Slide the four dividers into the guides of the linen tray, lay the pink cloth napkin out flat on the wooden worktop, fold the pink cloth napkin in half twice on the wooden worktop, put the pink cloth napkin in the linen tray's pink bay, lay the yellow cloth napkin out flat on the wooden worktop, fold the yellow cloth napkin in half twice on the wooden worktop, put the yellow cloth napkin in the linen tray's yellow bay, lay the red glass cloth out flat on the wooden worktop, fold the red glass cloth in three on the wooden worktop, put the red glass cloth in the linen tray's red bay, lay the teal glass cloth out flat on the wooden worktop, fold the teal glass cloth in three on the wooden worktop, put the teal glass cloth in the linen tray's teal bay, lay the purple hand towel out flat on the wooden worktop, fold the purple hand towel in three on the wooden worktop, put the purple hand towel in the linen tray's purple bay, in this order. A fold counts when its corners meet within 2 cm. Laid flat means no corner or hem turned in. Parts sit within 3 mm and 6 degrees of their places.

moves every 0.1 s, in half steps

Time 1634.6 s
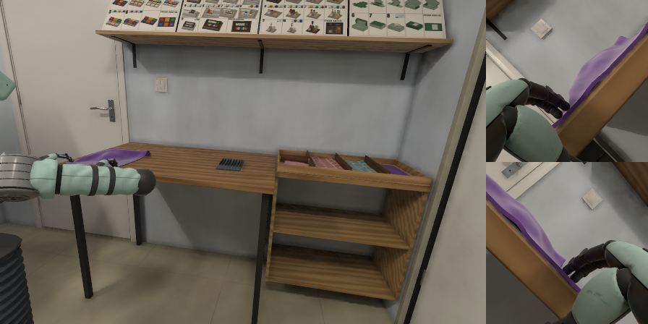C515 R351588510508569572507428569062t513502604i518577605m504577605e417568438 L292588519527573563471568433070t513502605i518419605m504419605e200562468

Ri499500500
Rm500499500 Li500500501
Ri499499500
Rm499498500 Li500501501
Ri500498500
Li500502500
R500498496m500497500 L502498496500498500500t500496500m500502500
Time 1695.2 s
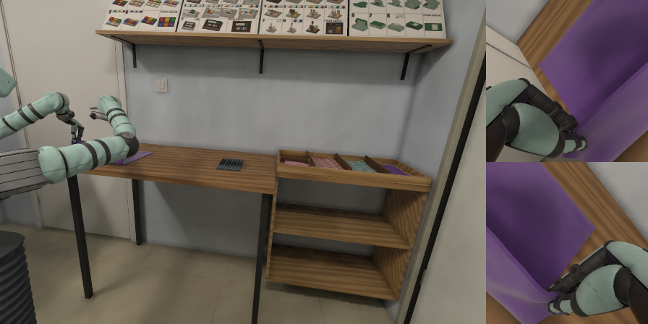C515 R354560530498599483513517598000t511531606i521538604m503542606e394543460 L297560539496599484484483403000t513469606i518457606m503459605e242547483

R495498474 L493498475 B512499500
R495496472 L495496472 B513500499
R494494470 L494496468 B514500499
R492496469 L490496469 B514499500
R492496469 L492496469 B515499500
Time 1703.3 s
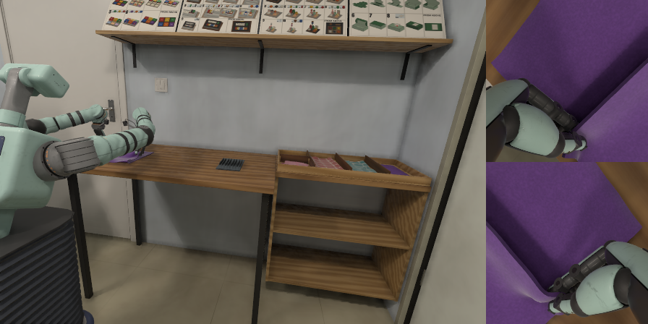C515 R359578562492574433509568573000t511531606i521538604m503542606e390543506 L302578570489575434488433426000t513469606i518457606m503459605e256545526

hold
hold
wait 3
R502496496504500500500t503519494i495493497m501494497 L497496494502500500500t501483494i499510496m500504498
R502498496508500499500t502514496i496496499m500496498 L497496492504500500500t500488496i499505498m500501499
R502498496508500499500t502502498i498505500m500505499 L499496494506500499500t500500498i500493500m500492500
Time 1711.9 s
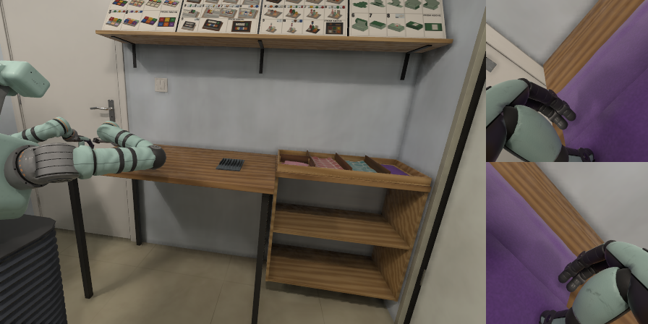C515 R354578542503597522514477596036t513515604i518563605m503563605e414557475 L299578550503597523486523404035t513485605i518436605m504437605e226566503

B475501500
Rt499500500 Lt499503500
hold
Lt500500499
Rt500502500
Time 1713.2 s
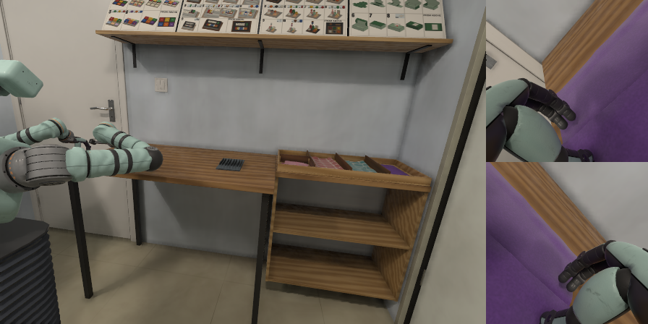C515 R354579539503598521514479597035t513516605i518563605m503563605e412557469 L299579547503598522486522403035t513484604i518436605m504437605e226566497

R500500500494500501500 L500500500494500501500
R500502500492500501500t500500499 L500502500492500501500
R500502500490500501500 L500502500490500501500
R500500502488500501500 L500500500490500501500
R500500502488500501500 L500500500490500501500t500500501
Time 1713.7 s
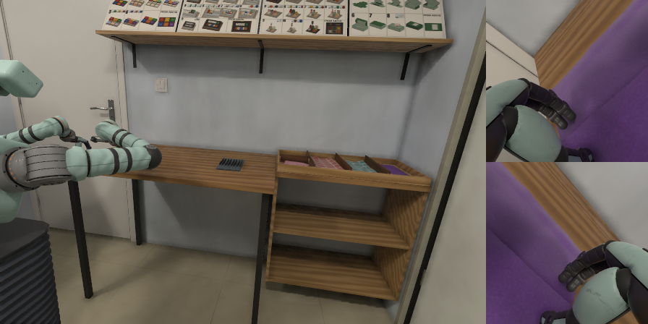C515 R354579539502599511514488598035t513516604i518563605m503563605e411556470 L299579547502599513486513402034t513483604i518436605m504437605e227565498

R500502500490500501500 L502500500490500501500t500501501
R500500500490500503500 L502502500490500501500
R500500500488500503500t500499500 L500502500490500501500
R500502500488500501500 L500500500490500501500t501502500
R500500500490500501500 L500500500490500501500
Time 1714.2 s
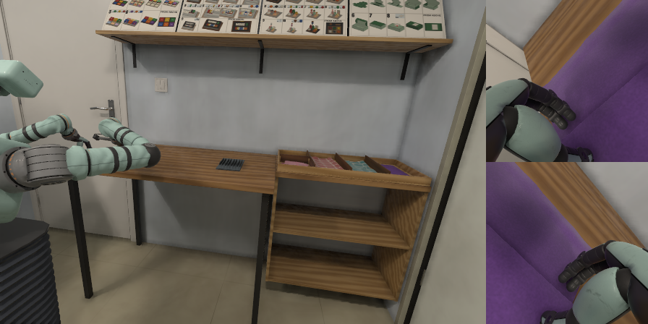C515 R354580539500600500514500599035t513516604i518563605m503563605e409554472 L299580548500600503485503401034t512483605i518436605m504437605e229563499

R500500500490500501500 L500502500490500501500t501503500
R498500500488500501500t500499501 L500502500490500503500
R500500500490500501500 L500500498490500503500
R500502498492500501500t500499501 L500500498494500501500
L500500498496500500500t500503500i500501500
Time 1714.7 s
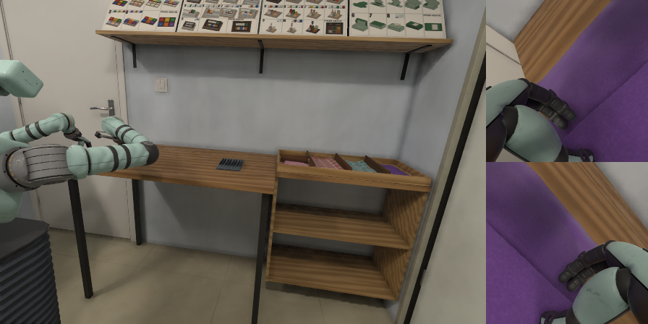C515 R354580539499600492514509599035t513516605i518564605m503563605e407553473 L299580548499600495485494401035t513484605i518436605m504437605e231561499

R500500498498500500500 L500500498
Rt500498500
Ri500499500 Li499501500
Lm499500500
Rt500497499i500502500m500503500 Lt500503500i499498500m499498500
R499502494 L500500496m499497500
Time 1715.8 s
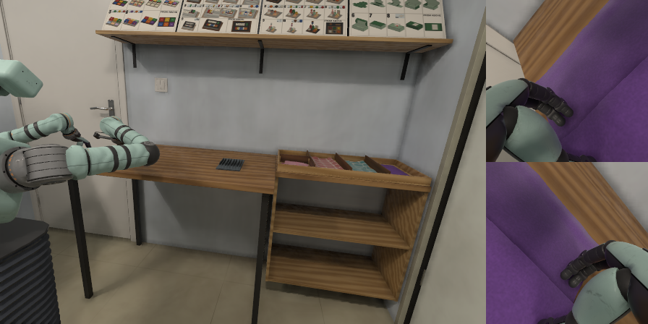C515 R354580538499600494514506599050t512508604i517570605m503570605e408553472 L299580546499600495485495401049t513491604i518430605m503431605e230561499

Ri500504500 Lt500505500
Rm500504501 L500500498i500498501m501496501
hold
Rt500502500i501500500m500501500
Rt500503500i500499500m500499500 Lt500498501i500501500m500499501
Lt500497501
R500500498
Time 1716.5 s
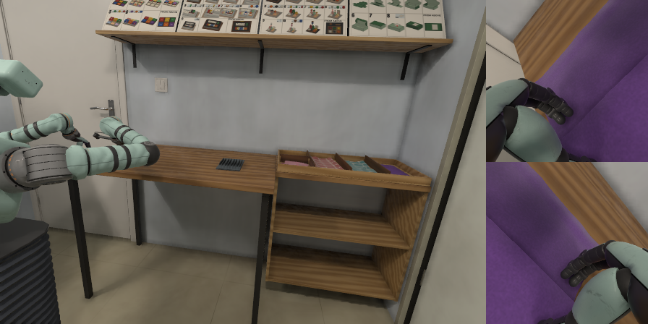C515 R354580538499600494514506599050t512508604i518570605m503571605e408553472 L299580546499600495485495401051t513493605i518429605m504429605e230561499

R499502494t500501500i500501500m500501500 L500502496502500500500t500499500i500499500m500499500
R499502492502500500500t500497500i500503500m500503500 L499500492t500502500i500497500m500497500
R499500492t500496500i500504500m500504500 L499500492t500503500i500496500m500496500
R499502492t500495500m500503501 L499500492t500506500i500495500m500496500
R499502492t500492500i500505500m500505501 L499500490t500508500i500495500m500495500
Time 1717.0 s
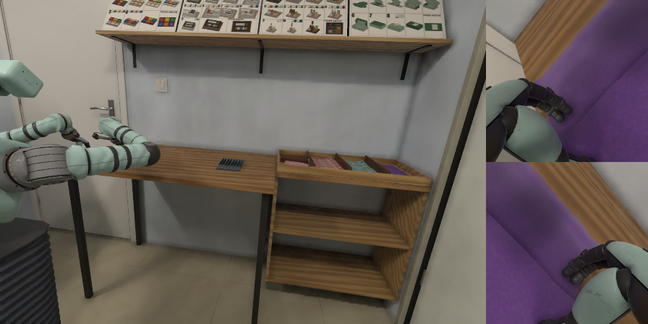C515 R353580536499600495514505599055t512507604i518574605m503574605e409553472 L298580545499600496485496401056t513494605i518425606m504425605e229561499

R499502490502500500500 L499500490502500500500t500509499i500495499m499495500
R499502490t501490500i500507500m500507501 L499502492t500510499i500494499m499494500
Rt501491499m500506500 L499500494t500510499i500494500m499495500
R500502496t501492499i500505499m500505500 Lm500495500
Lt501506499i500498500
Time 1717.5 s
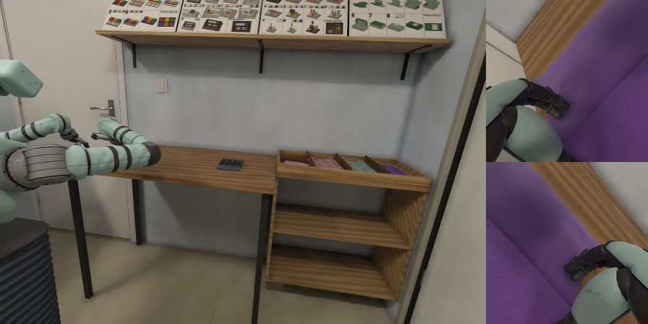C515 R353580535499600496514504599072t513496604i518582605m504580605e410553471 L298580543499600497485497401073t512504604i518418605m503420605e228561499

L498500498i500498499m500498500
Rt500498500i501500500 Lt500498500i500501500m500501500
Rt500499500 L500500498t500497501
Rt500501500i500498500 Lt500496501i500502501
Rt500503501i500498501m500501500 Lm500502501
R500500498t500503501i500498501m499500500
Rt500504501i500498501m500499500 L500498498
R500498498
L502498498m500501500
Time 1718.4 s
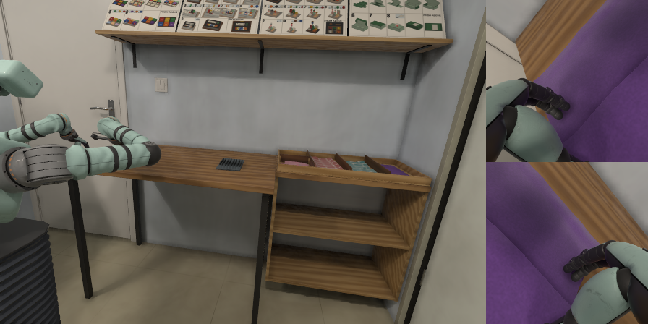C515 R353580535499600496514504599070t513497605i518581606m503579605e410553471 L298580543499600497485497401070t513503605i518418606m503421606e228561499

R500498498 L500496500
R500496498 L500494500
R500492498 L500492498
R500490498 L500488498
R498484498 L500484498
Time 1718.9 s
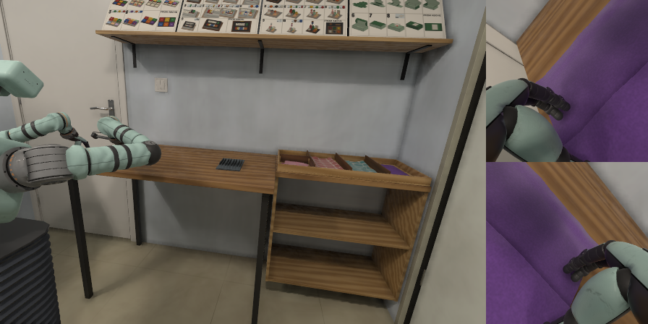C515 R353579535499600496514504599068t513499605i518580606m504579605e410552471 L298579544499600497485497401068t513501605i518419606m503421605e228560499

R498478498 L500480496
R500496498 L500496496t500500499m500499500
L500504498t500501500i500499500m500501500
Lt500501500m500499500
Lt500499500i500501500m500500499
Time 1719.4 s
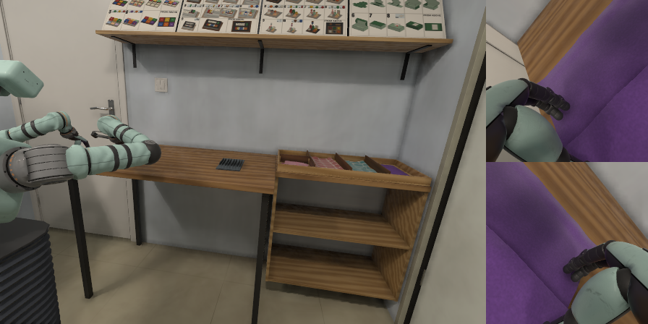C515 R353578535499600496514504599067t513499605i518580606m504579605e410551471 L298578544499600497485497401068t513501605i518419606m503421605e228560499

Lt500499500i500501500m500499500
hold
Rt499499500i500502500 B495500500
Li500501500 B482500500
B467500501
B457500501
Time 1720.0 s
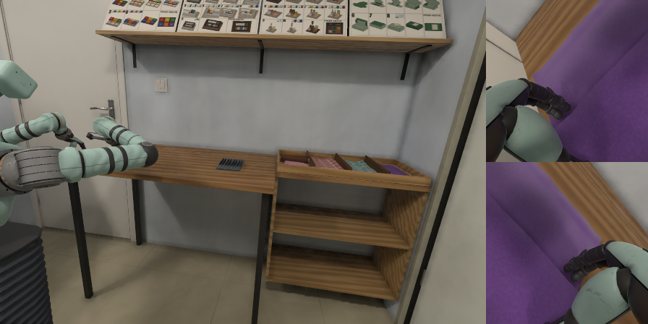C515 R352579526499600495514505599069t513498605i518582606m504579605e409551464 L297578534499600497485497401068t513501605i518420606m503420605e227559491

B456500501
B464500500
B478500500
hold
hold
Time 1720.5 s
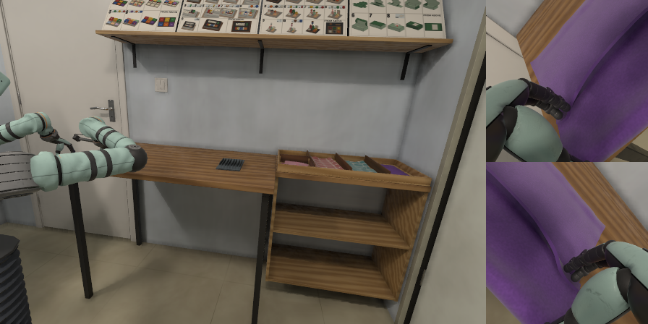C515 R349578512499600496514504599069t513498605i518582606m504579605e406552449 L294578520499600498486497401068t513501605i518420606m503420605e225560476

Li500500499
R499492492
hold
hold
hold
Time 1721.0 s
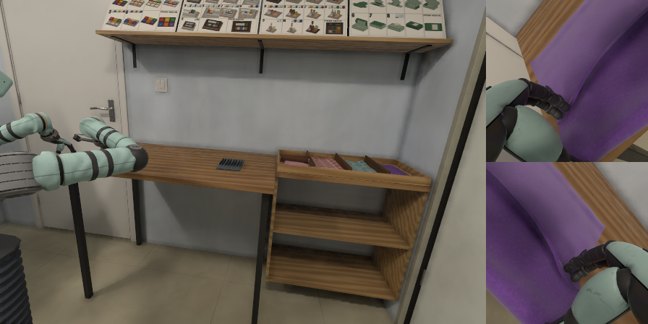C515 R349578512499600496514504599069t513498605i518582606m504579605e406551449 L294578521499600497486497401068t513501605i518421605m503420605e225560476

R500496500 L500496500i500502501
R500494500498500500500 L500494500498500500500t500499500m500502500
R500494502496500500500 L500494502496500500500i500502500m500501500
R500496502494500501500 L498496504494500501500m500502500
R502496504494500501500 L500496504494500501500i500499500m500501500
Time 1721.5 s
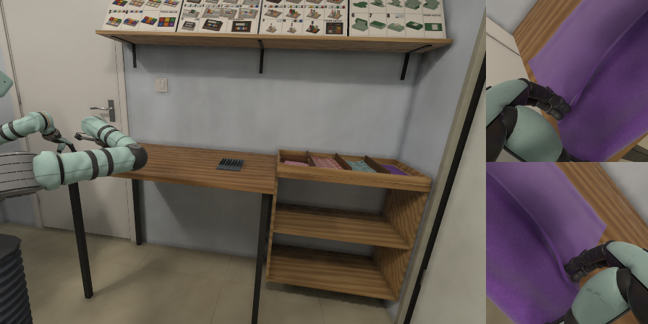C515 R350578513499600493514507599069t513498605i518582606m504579605e406551449 L294578522499600494485494401065t513500605i518423605m503422605e225559476

R500494504494500501500 L500494504494500501500t500499500i500499500
R500494504 L500494504494500501500t499500500i500501500
R500494502496500500500 L500494502494500501500i500502500
R502494502494502501500 L500494502494500501500t500499500m500502500
R500498496502500500500t500503499i500497499m500497500 L500498496502500500500t500499500m500501500
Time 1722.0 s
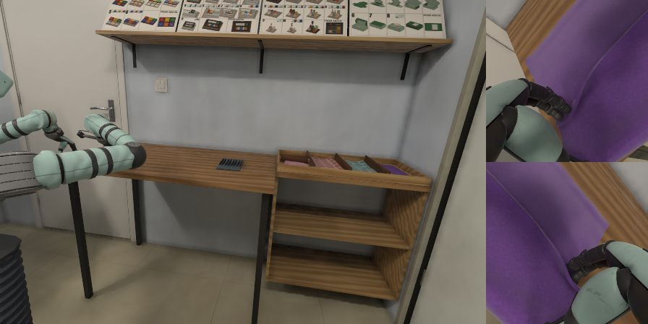C515 R350577514498599488514512598069t513498605i518581606m504579605e404550451 L295577523498599488486488402063t513499605i518424605m503423605e227557477

hold
Rt500503500i500497500m500497500 Li500501500
Rt500501500i500499500m500499500
Rt500502500i500499500m500499500
Rt500504500i500497500m500498500 Lt500497500i500502500m500501500
R500496500498500500500t500502500m500497500 L500496500498500500500t500498500i500503500m500503500
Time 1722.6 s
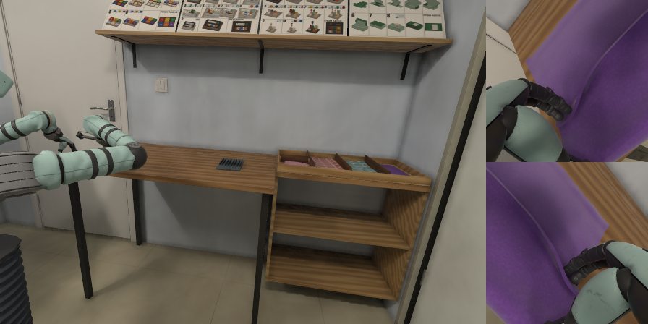C515 R350578514498599489514511598059t513504605i518576605m504575605e405550450 L295577523498599490485490402060t513497605i518425605m503424605e227558477

Rt500507500i500492500m500495500 L500494502496500500500t500493500i500505500m500509500
R502496500496500500500t500505500i500489500m500495500 L500496502496500500500t500490500i500505500m500510500
R502496502494500501500i500496500m500495500 L500496502494500501500t500497500i500505500m500505500
R502496502494500501500t500499500m500499500 L498496502494500501500t500497500i500504500m500502500
R502496502494500501500t500504500i500498500m500498500 L498496502494500501500t500500499i500501500m500499500
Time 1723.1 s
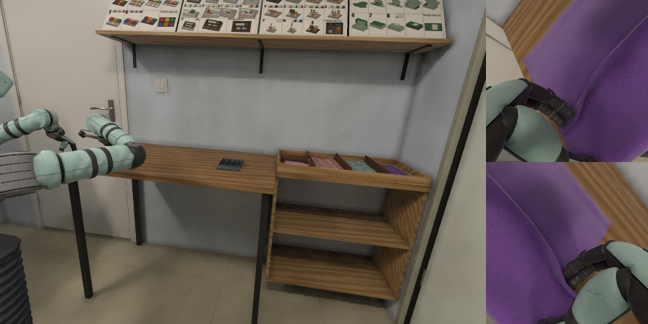C515 R351577515498599485514516598048t513508605i518569606m504569605e404549451 L295577524498599485486485402045t513490605i517432605m503432605e228557478

R500496502494500501500t500499500i500499500m499500500 L500494502494500501500t500499500
R500496502494500501500t500501500m500499500 L502494504494500501500t500501500i500498500m500498500
R500494502494502501500i500501500m500501500 L500494504494500501500m500498500
R500494504494502501500t500498500i500503500m500502500 L500496502494500501500t500503500i500497500m500497500
R502496504494500501500i500503500m500503500 L498496502494500503500
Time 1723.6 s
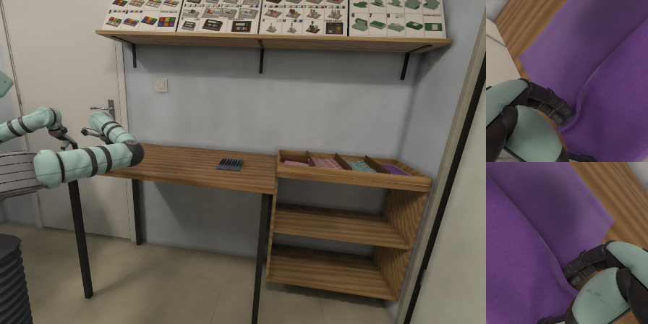C515 R351577516497598478514522597048t513509605i518570606m503570605e401548452 L295577525497598479486478403049t513492605i518430605m503429605e231555478

R502496502494500501500 L498494502494500503500t500501500m500499500
R500496502496500500500 L500494504496500500500
R500496502496500500500t500501500i500499500m500499500 L500496504496500500500t500498500i500501500m500501500
R500496502496500500500 L500498502494500501500t500494500i500504500m500502500
R500498502496500500500i499500500m500499500 L500498502t500498500i500502500m500502500
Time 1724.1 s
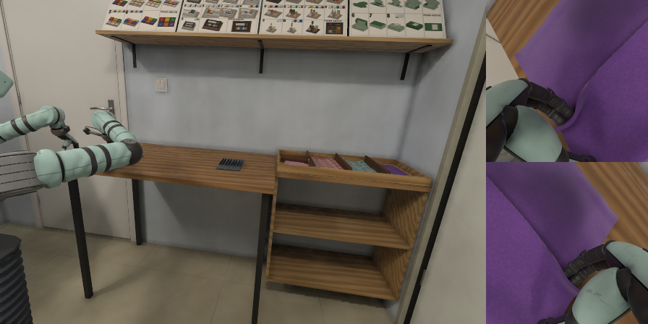C515 R351577517496596474514527595049t513508605i518570606m503570605e400547453 L295576527495596473486473405046t513489605i518431605m503430605e233553479

R502498504496500500500t500505500i500497500m500498500 L500498504496500500500t500496500i500503500m500502500
R502498502494500501500t500503500m500497500 L500498504496500500500t500501500i500501500m500501500
R500498502t500503500m500498500 L500498502496500500500t500497500i500502500m500501500
R500498502496500500500t500499500 L500498502496500500500t500501500i500501500
R500498502496500500500t500502500i500498500m500499500 L502498502496500500500t500498500i500502500m500501500
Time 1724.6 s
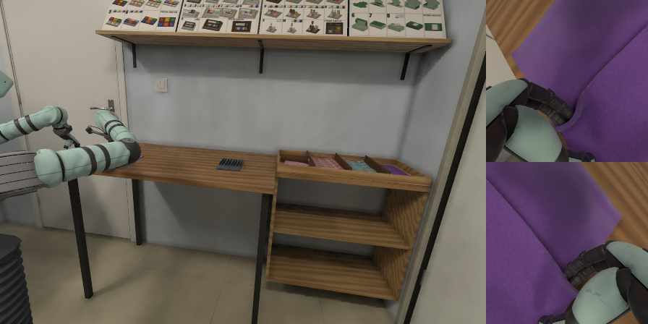C515 R352577519496595469514531594044t513511605i518567606m503568605e398547454 L295577528495595469486469406043t513488605i517433605m503432605e235553479

R500496502496500500500t500499500i500499500 L500498502494500501500t499500500i500501500
R500496502494500501500t500502500i500498500 L500498502494500501500t500499500i500501500
R500496502494500501500t500507499i500495499m500497499 L500496502496500500500t500494499i500504499m500503499
R500496502496500500500t500503500i500498500m500497500 L498496502496500500500t500498500i500502500m500504500
R500496502496500500500t500503500i500498500m500498500 L500498502496500500500t500497500i500502500m500502500
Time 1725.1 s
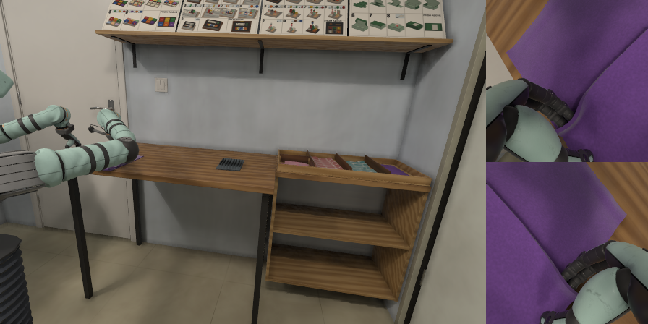C515 R352577520495593464513536592036t513516604i518564605m504565605e395546456 L295577529494593464486464408036t513485604i517436605m503435605e238552480

R502496502t500499500 L500498502t500501500i500499500
R502498500498500500500i499500500m500499500 L500496500498500500500t500498500i500501500m500501500
Ri500501500 Lt500501500m500502500
R500496498i500501500m500499500
Ri501500500 Lt500501500
Rt500501500
Rt500500501 Lt500499500
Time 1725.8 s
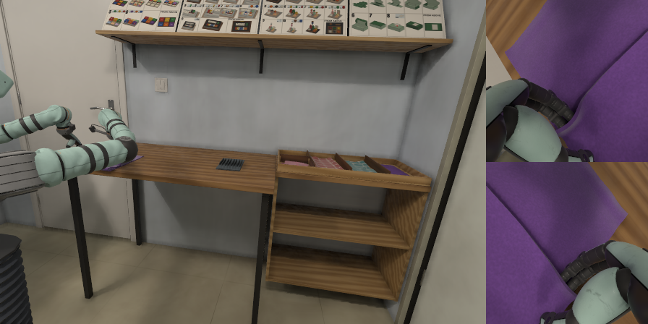C515 R352577520495593463513538592036t513515604i518564605m504564605e394546456 L295577530494593463486463408035t513485604i517437605m503437605e239551480

R500498498496500500500t500504500i500497500m500499500 L500498498496500500500t500495500i500503500m500502500
R500500500492500501500t500503500m500497500 L500500500492500501500t500497500m500503500
R500500500492500501500t500503500m500499500 L500500502492500501500t500497500i500502500m500501500
R502498500492500501500t500501500 L500500500492500501500t500501500
R502496500492500503500i500499500m500499500 L500500498492500501500t500499500m500501500
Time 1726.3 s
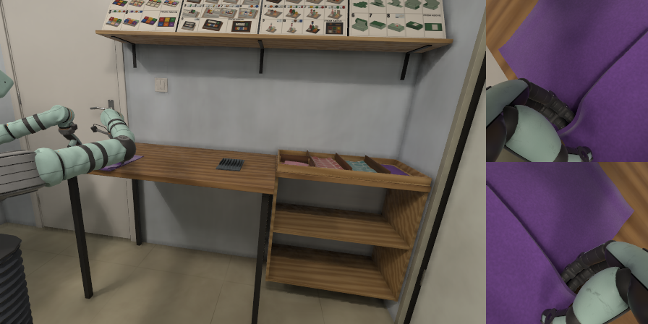C515 R352578521494590457513544589031t513518605i518561605m504562605e392546457 L296578530493590457487456411030t513481604i517440605m503439605e242550480

R500498500492500503500t500504499i500497500m500498500 L500500498492498503500t500495499i500503499m500502499
R500500500494500501500t500503500m500497500 L500500500t500497500i500503500m500503500
R500500500t500504500i500495500m500495500 L500500502496500500500t500496500i500504500m500504500
R500498500498500500500t500503500i500495500m500495500 Lm500504501
R500498500498500500500t500504500i500495500m500495500 L500498500498500500500t500496500i500503500m500504500
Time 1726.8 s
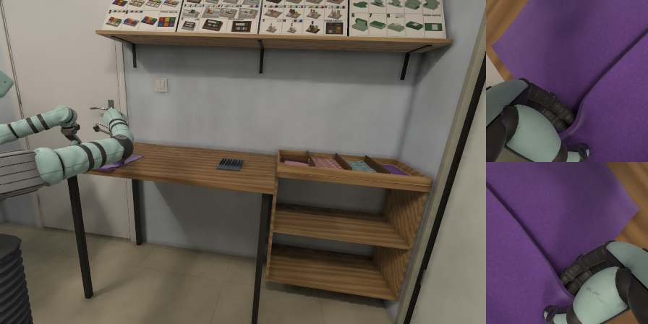C515 R352578522493588452512548587021t513522604i518556605m504557605e389545458 L296579531493588452488452413021t513477604i517444605m504443605e245549480

R500500500498500500500t500504500m500495500 L498500500498500500500i500504500m500505500
R500500500498500500500i500495500m500495500 L498500500t500496500m500505500
R500498500t499504500m500495500 Lt500496500i500504500m500505500
R500498500t499504500i500495500m500495500 L500498498500500500500t500496500i500503500m500505500
R500498500t500504500i500494500m500495500 L502498498t500496500i500503500m500505500
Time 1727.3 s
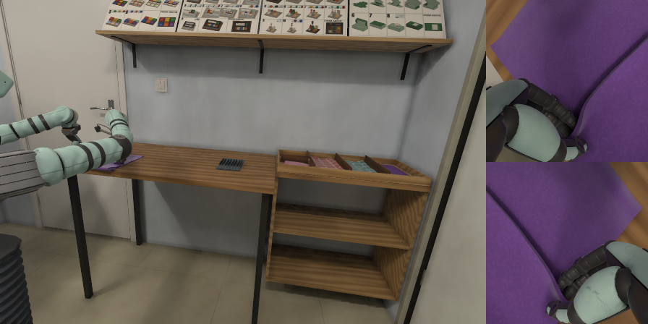C515 R353579522493587451512550586009t513528604i518549606m504549605e388545459 L296579532492587451488451414009t513472604i517449605m504451605e247549480

Rt500504500i500494500m500495500 L502498498t500496500i500504500m500505500
Rt500504500i500494500m500495500 L500498498t500496500m500505500
Rt500505500i500494499m500495500 Lt499496500i500504500m500505500
Rt500505500i499494498m500495500 Lt499496500i500504500m500505500
Rt500507500i499494498m500494500 Lt500494499i500505500m500506499
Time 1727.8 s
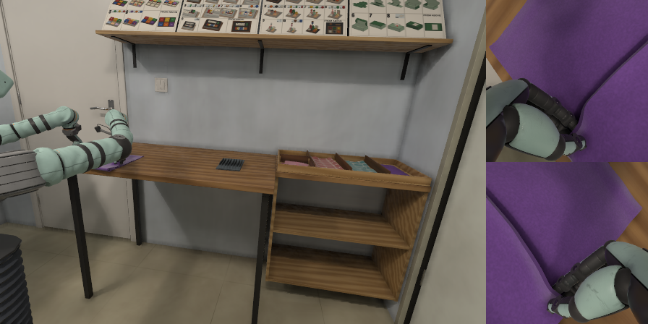C515 R353579523493587451512550586000t513530605i519544606m504543606e387545459 L296580533492587451488451414001t513469605i517453606m503457606e247549480

Rt500507498m500498499 Lt500493500i500506500m500506499
Rt501514495i499490496m500496497 Lt500497499i500507499
Rt502519493i498486494m501493496 L497496494i500508498
Rt502520493 Lt500488497m501505498
Lt500482495i499509497m501506497
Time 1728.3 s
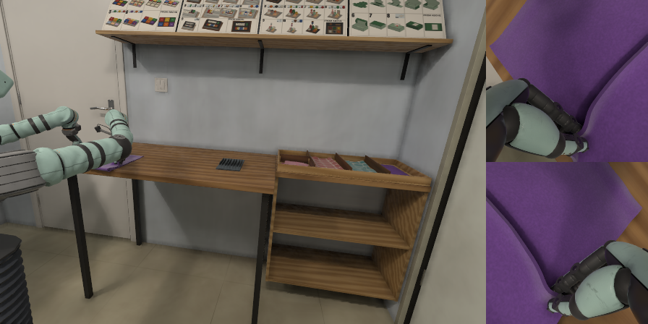C515 R353579523493587451512550586000t513531606i519542606m504541606e387545459 L296580532492587451488451414000t514471606i518458606m503460606e247549480

Rt501519493 Lt501477493i499510496m501507496
Li498512495
Li498512495
hold
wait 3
R500494496 L500494496
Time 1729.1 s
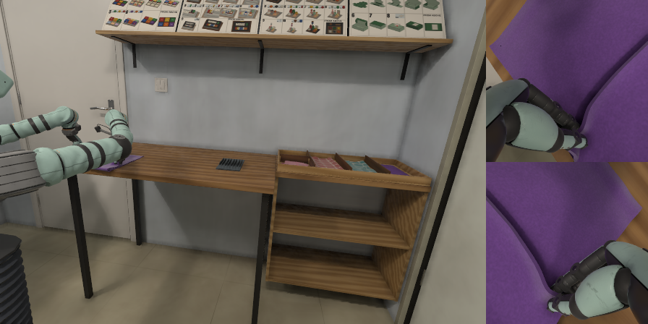C515 R353579523493587451512550586000t513531606i520542606m505541606e387545459 L296580532492587451488451414000t514468606i517455606m505460607e247549480

R500492498 L500490496
R500488500 L500488498
R500486500 L498486500502500500500
R500486500502500500500 L498486498
R500486498 L500486498
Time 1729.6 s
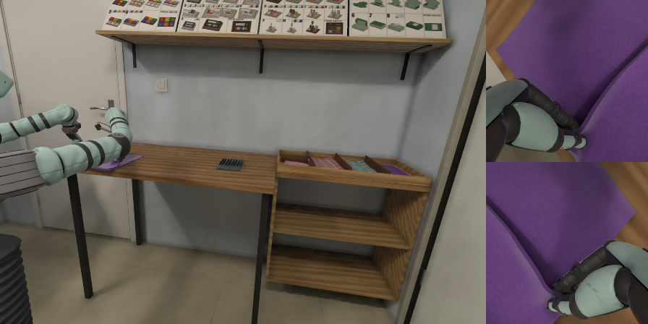C515 R353577524493587452512549586000t513531606i520542606m505541606e386544459 L296577533492587452488451414000t514468606i517455606m505460607e247548480

R500486498 L500486498502500500500
R500486500502500498500 L500486498
R500486500 L500484498502500500500
R500486498502500500500 L500484498
R500488496 L498488498502500500500
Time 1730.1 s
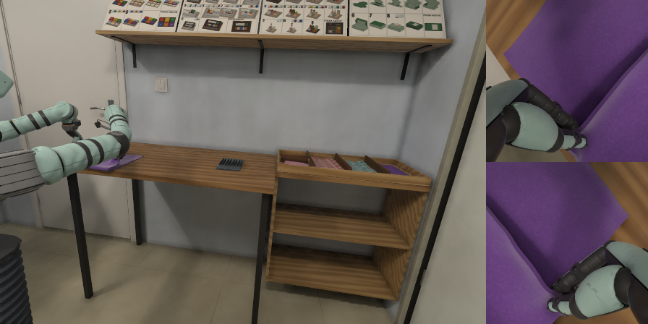C515 R353574524493588452513548587000t513531606i520542606m505541606e386542459 L296574534493588453487452413000t514468606i517455606m505460607e248546480

R500490498
L500494496
R500496496
hold
hold
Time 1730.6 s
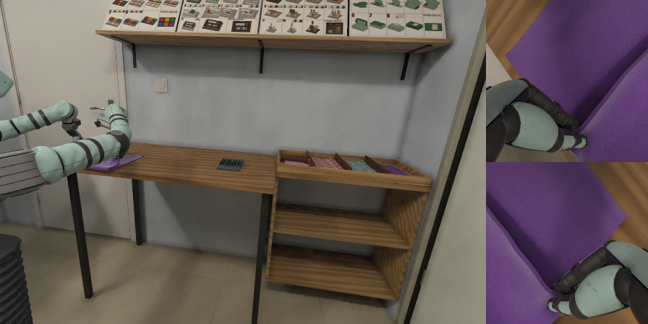C515 R353573524493588453513548587000t513531606i520542606m505541606e385542459 L296574534493588453487453413000t514468606i517455606m505460607e248546480

B501500500
L498496496 B508500500
B519500500
B526501500
B526501500
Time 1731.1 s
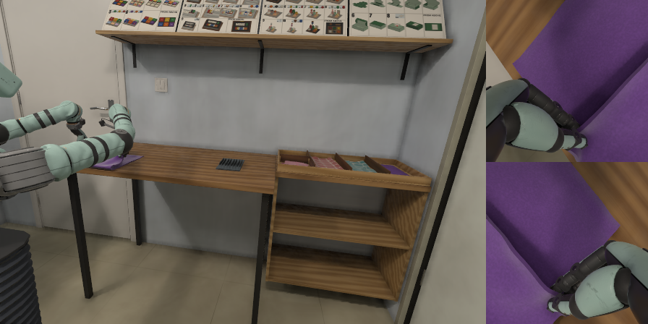C515 R354574533493588452513548587000t513531606i520542606m505541606e386542467 L297574543493588453488453413000t514468606i517455606m505460607e250546487

B518500500
hold
hold
hold
hold
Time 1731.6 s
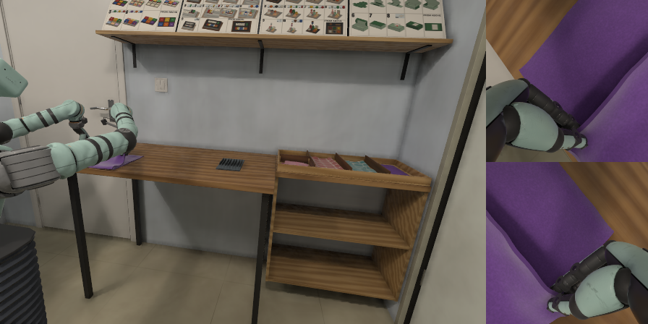C515 R354572535493588453513547587000t513531606i520542606m505541606e387541471 L297573544493588454487453412000t514468606i517455606m505460607e249545492

hold
hold
hold
hold
hold
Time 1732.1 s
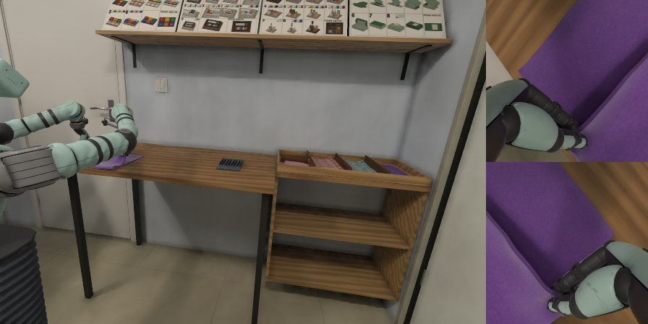C515 R354573536493588453513548587000t513531606i520542606m505541606e387542471 L297573545493588454487453413000t514468606i517455606m505460607e250546492

hold
R500500498 L500500496
R500502496498500500500 L500500496498500500500
R500502496 L498502496
R500504498498500500500 L498504496498500500500
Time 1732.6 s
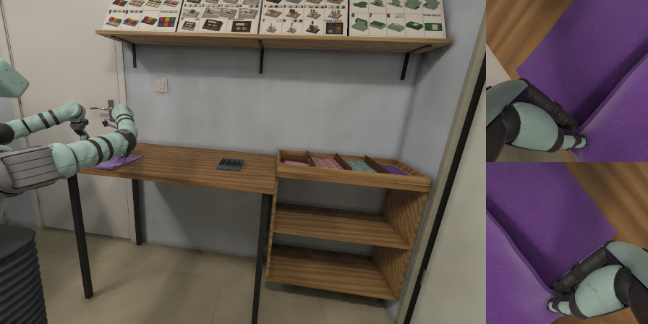C515 R354574536493587452513549586000t513531606i520542606m505541606e387542471 L297574545492588452488452413000t514468606i517455606m505460607e250546492

R500506498496500500500 L500506496496500500500
R502508498 L502506498
R502508498498500500500 L500504498498500500500
R502506498498500500500 L500504498496500500500
R500506498498500500500 L500506498
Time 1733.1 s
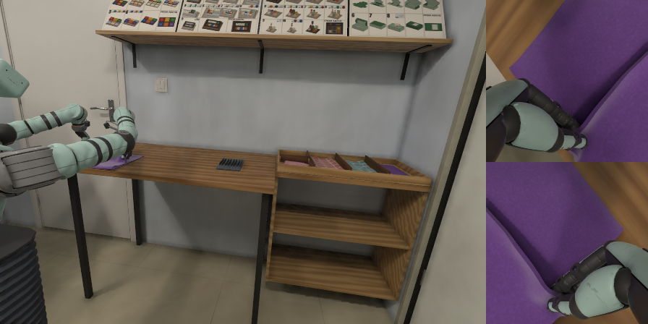C515 R355577536493586449512551585000t513531606i520542606m505541606e385543472 L298577546492586449488448415000t514468606i517455606m505460607e252546492

R500506498496500500500 L500506496498500500500
R500504498 L500504496498500500500
R500502498 L498500496
hold
hold
L499498494
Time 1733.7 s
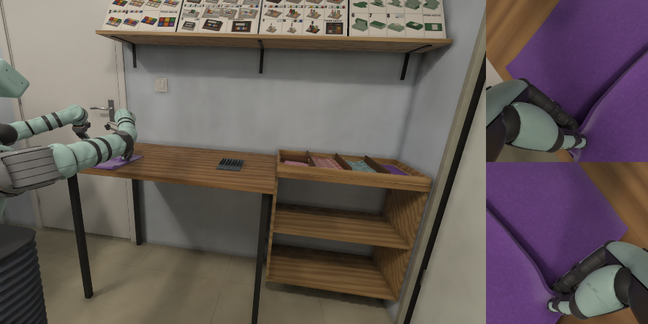C515 R355579537493585448512553584000t513531606i520542606m505541606e384544472 L297578546492585448488448416000t514468606i517455606m505460607e253547492

hold
hold
R499496494502500502500t501518493i497489495m499495497 L498496496502500500500t500481493i500512495m499506496
R499496494506500501500t501513496i497493497m499497498 L498496496506500499500t499486495i500509497m499503497
R502494496510500499500t500502498i499503499m499506499 L498496496510500497500t499498498i500500499m499494499
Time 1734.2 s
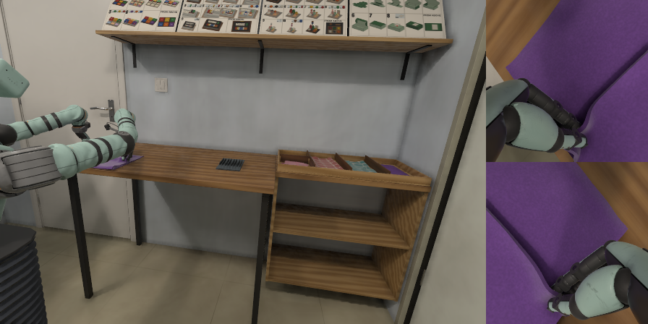C515 R355579537492586449512551585000t513532606i519543606m504540606e385544472 L297578546492586450488449415000t515467606i518455606m503460606e252547492

R502494498510500499500t500502499i499502500m500504500 L496496497510500497500t498497499i499502499m501496500
R500494498510500499500t501496499i499507499m500509500 L498496496510500499500t498503499i500494500m501491500
R500494498510500499500t501498500i499504500m500505500 L498496498510500499500t499498498i500497499m500497500
R500494498510500499500t501493500i499509499m500508500 L498496498510500499500t499503497i500492497m500493499
R502494498510500499500t500498500i500503500m500502500 L500494498510500499500t500500499i500498498m499500500
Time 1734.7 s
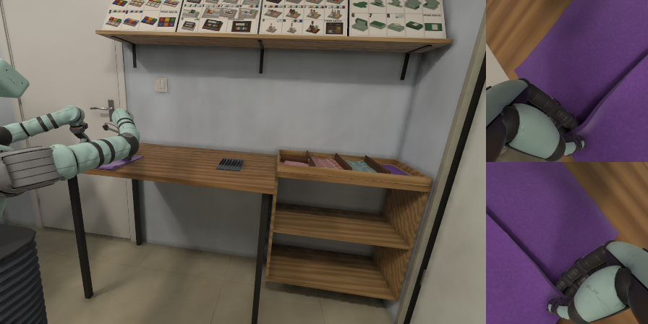C515 R355578537494591458513542590009t513529605i517550605m503550605e390545470 L297578547493591459487458410003t513469604i517453605m503452605e247550492

R500496498510500499500t500493500i500506500m500506500 L500494498510500499500t500506500i500493499m500495500
R500496498510500499500t500497500i500502501m500502500 L500494498510500497500t500505501i500495501m500496500
R500494500510500499500t500495500i500504500m500505500 L500496498510500497500t500509501i500493501m500492500
R500494500510500499500t500498500i500501500m500502500 L498496500510500499500t500504500i500498500m500496500
R500494500512500499500t500496500i500503500m500504500 L498494500510500499500t500505500i500496500m500495500
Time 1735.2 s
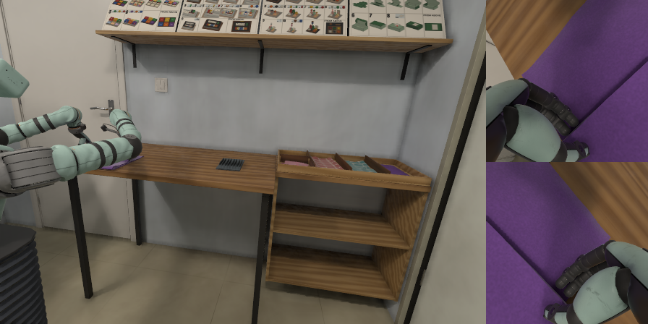C515 R355578538495594467513533593021t513523605i518556605m503556605e393546469 L297578548495594468486467407020t512477605i518444605m503444605e243551491

R500494500510500499500t500498500i500502500m500502500 L500494500510500499500t500502500i500498500m500498500
R500494500510500499500t500497500i500503500m500503500 L500496500510500499500t500504500i500496500m500497500
R500494502510500499500 L500496500510500499500m500498500
R498496500510500499500t500497500i500503500m500502500 L500494500510500497500i500497500m500497500
R498496500510500499500t500498500i500502500 L500494500510500499500
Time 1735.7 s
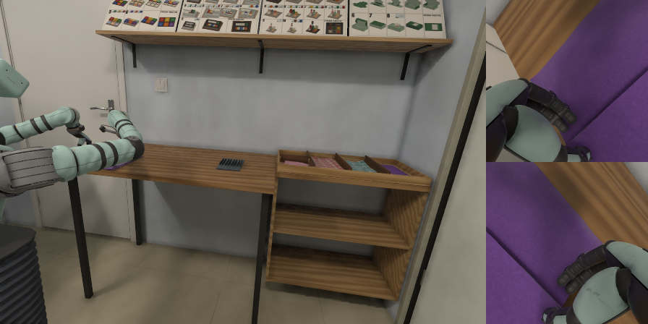C515 R355577539496597476514524596028t513519605i518559605m503560605e396548468 L297578549496597477486476404028t512481604i518440605m503441605e240553491

L500496498506500499500
hold
hold
hold
hold
R502492496504500500500 L500492496504500500500t501501500
